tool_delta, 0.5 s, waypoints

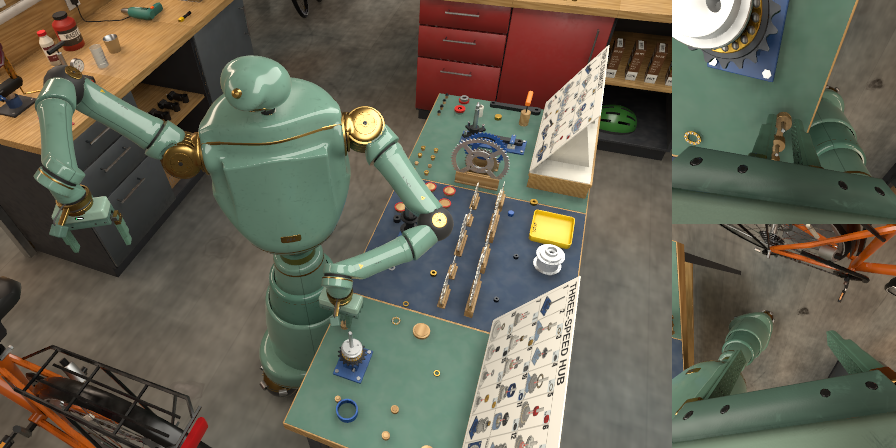R -613 874 790, 0 100 0, -99 0 -13, 110. L -74 1261 794, 0 100 0, -93 0 38, 22. Base. Camera 2143, -6 73 68, 100 8 0

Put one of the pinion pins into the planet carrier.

R500500500 L500500500500500500478 B500500500
